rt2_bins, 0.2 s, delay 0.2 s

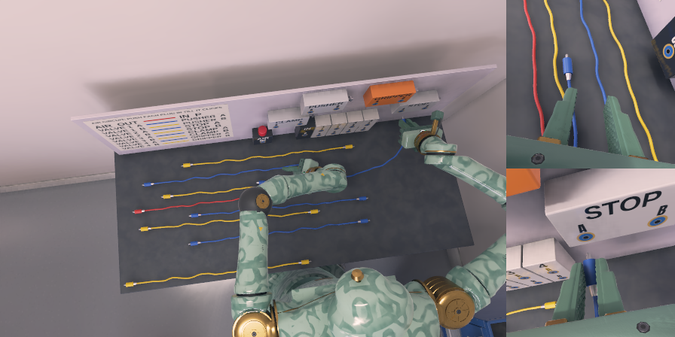R 616 -328 217, 71 1 -70, 0 -100 0, 13. L 526 72 81, 30 63 -72, 92 -39 4, 30. Base. Camera 280 216 1305, 23 -3 -97, -13 -99 0

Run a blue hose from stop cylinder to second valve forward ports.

0 128 128 128 128 128 128 255 126 131 120 130 128 133 185 128 128 128
